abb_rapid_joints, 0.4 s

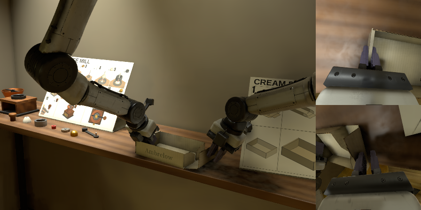R joints -40 8 -27 105 -6 -42 75, 118 -67 44, 31 28 -91, -67 -61 -42, 14. L joints 1 29 -56 89 12 -25 8, 320 96 26, 43 -48 -77, -75 -67 0, 6. Torso joints 603. Base. Camera -807 314 440, 95 -20 -24, -20 -98 2
T_ROB_R: MoveAbsJ [-40.1,7.6,-27.2,105.4,-5.9,-42.4,74.6], vmax, fine, tool0;
T_ROB_R: g_MoveTo 14.2;
T_ROB_L: MoveAbsJ [0.8,29.3,-56.2,88.7,12.5,-25.4,7.8], vmax, fine, tool0;
T_ROB_L: g_MoveTo 6.0;
Set_torso [602.5];
Set_base [0.0,0.0,0.0];

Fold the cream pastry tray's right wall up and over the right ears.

T_ROB_R: MoveAbsJ [-39.2,6.1,-27.6,107.7,-6.6,-46.2,74.1], vmax, fine, tool0;
T_ROB_R: g_MoveTo 50.3;
T_ROB_L: MoveAbsJ [0.6,28.8,-56.3,87.0,12.4,-22.4,7.5], vmax, fine, tool0;
T_ROB_L: g_MoveTo 0.0;
